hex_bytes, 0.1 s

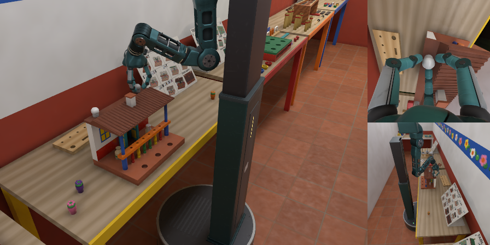R -194 537 1159, 1 100 0, 65 0 -76, 33, tips 0 -25 152, 22 13 152, -21 12 153. Base. Camera 774, 0 53 85, 100 0 0

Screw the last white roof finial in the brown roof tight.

8027F98007FE809600C67800800800800800800800800800800800800
